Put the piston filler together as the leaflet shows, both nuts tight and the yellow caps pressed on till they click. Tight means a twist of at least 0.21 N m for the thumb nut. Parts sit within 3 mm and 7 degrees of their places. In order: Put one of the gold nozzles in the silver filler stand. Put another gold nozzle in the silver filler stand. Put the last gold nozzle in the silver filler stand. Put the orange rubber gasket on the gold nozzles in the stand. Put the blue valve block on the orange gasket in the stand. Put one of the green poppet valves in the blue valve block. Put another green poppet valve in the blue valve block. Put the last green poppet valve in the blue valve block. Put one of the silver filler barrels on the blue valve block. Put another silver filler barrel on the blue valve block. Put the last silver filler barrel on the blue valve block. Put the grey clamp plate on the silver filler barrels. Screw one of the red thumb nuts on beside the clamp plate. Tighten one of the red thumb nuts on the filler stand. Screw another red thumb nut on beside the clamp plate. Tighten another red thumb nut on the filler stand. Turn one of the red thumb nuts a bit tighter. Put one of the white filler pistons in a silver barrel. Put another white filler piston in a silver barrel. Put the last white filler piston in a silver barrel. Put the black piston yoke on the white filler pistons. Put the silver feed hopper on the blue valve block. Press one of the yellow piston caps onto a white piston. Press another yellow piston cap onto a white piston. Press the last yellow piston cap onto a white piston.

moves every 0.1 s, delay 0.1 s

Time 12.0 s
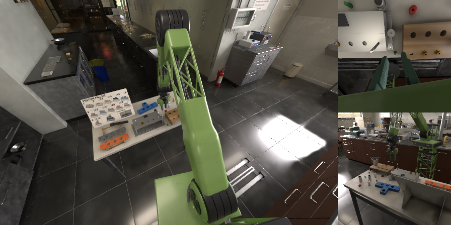C546 R486696443499600499576501565032e501528395

hold
hold
R511504502500500500494
R523509504
R534514507
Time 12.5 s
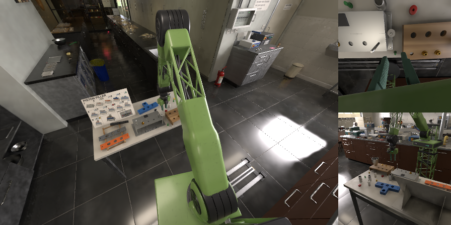C546 R489697444500600500576501565027e504529398

R539515507500499500500
R542516507
R544517507500499500500
R542519507
R539520505
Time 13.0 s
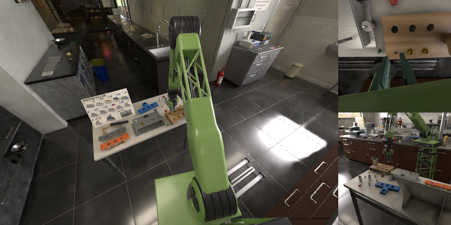C546 R513707448499600499575501566026e520536406

R531525502501499500500
R522529501
R511525500
R503517500
R500508500
